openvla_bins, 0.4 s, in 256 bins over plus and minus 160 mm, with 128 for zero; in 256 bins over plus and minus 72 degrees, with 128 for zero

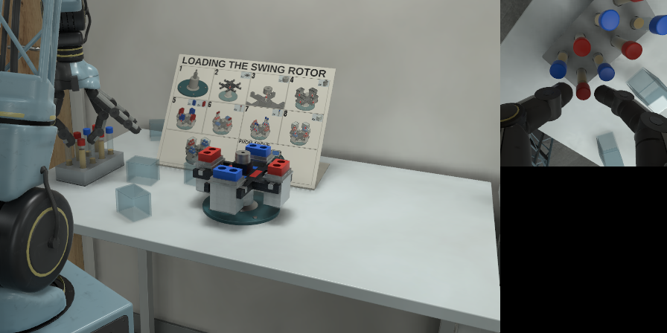R -391 -71 1270, 2 93 38, 93 -15 33, 25, tips 0 -25 175, 30 124 157, 0 23 178, -30 123 159. Base. Camera 514, 3 -93 -36

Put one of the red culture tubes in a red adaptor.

128 130 129 128 128 128 42 128 128 128 128 128 128 128 128 128 128 128 128 128 128 128
